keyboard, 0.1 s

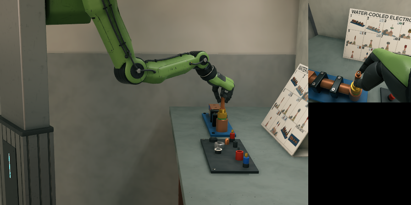R 272 421 1967, 3 90 44, 100 0 -7, 4, tips 16 34 125, 15 61 126, 7 45 63, -10 43 56. Base. Camera 560, 0 22 98, 100 -1 0

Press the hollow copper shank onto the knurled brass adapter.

> z3 thumb 0 -2 -1 index 0 1 0
